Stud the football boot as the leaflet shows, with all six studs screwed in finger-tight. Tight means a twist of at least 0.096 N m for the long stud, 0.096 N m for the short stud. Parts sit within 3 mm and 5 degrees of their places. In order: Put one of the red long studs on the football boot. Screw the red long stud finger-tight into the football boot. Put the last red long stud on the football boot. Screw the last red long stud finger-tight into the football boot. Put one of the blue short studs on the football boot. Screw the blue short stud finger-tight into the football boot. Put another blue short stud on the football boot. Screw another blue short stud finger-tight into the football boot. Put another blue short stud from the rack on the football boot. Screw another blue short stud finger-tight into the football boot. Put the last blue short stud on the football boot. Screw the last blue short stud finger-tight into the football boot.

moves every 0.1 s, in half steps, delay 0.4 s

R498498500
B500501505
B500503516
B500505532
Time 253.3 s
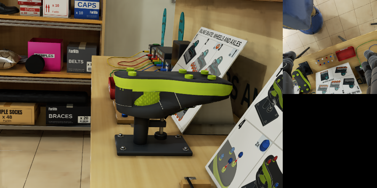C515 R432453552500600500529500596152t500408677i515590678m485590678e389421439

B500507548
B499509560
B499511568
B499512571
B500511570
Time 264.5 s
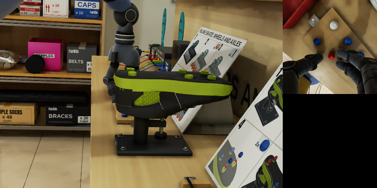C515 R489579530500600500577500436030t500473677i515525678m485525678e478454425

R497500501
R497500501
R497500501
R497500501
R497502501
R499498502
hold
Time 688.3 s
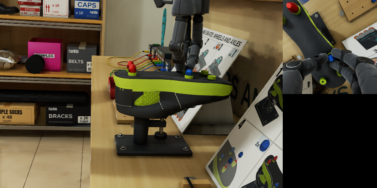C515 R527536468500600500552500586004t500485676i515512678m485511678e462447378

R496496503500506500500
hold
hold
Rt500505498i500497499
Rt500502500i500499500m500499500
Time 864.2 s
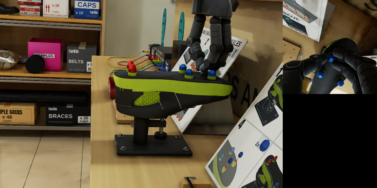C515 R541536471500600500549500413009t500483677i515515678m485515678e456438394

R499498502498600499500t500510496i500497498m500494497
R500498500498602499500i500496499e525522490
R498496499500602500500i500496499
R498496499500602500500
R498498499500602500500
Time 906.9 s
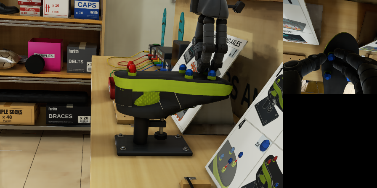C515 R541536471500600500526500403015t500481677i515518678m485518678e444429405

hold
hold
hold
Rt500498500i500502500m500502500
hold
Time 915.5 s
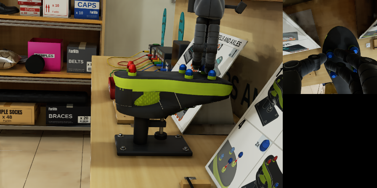C515 R540537470500600500486500401008t500480676i515519678m485503673e460442390

R498494499500502500500
R498492499
R498490499
R497488501
R496482503
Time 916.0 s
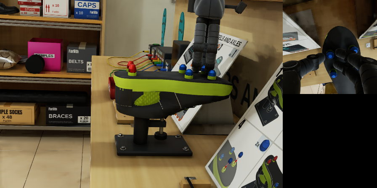C515 R540537470500600500486500401020t500477677i515521678m485520677e460442390

R496478503
R497472501
R496468500
R495466502
R492468503498500499500
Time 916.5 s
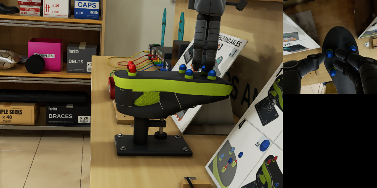C515 R540534470500600500485500401021t500478677i515521678m485520678e459441391

R492470503
R490470502
R488474501
R486480502
R487486503
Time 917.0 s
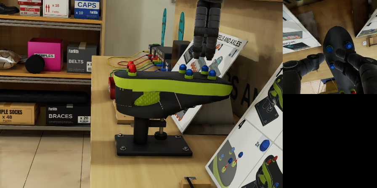C515 R539527470500600500485500401021t500478677i515521678m485520678e455438393

R492490503
hold
R497496501
hold
hold
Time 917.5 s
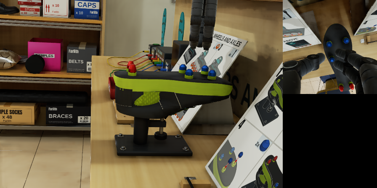C515 R536521470500600500485500401021t500478677i515521678m485520678e452435394

R494494504t500493500i500507500m500508501
R487490503t500485500i500515500m500516501
R480486504t500477499i500523500m500523500
R474480503t500474500i500526500m500527500
R469476505t500473500i500528500m500528500e470480501
R464472505t500473500i500528500m500528500e456472507
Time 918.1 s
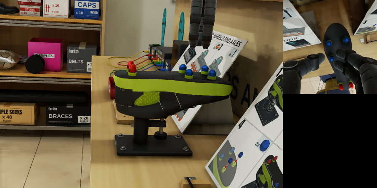C515 R536521470500600500485500401023t500477677i515522678m485521678e452435394

R459468506t500474499i500527499m500527499
R456468507t500472499i500527499m500522500
R456470507t500480500i500522499m500523499
R454468506t500487500e468486493
R453466505i500506500
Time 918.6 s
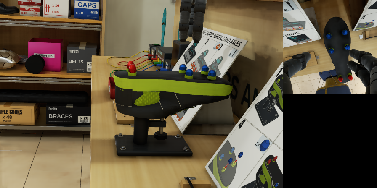C515 R529516470500600500485500401098t500439677i515559679m485559679e445430394

R453466505t500497499
R456468507
R461472507
R466476505t500499500
R471480504
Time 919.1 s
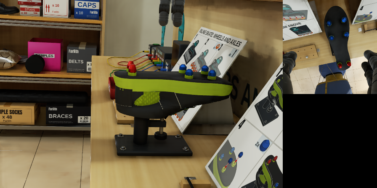C515 R518508471500600500485500401152t500410677i515590678m485590678e435426393

R479484503
R485490504
R492494503
hold
hold
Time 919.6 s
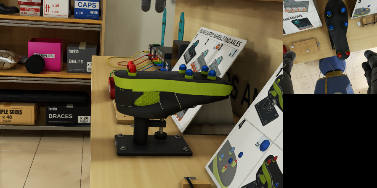C515 R509501472500600500485500401152t500408676i515591678m485591678e429423392

hold
R496498503
hold
hold
hold
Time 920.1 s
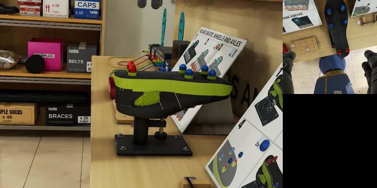C515 R507500472500600500485500401152t500408676i515591678m485591678e427423392

hold
hold
hold
hold
hold
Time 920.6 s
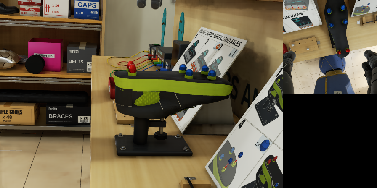C515 R507500473500600500485500401152t500408676i515591678m485591678e427423392

done
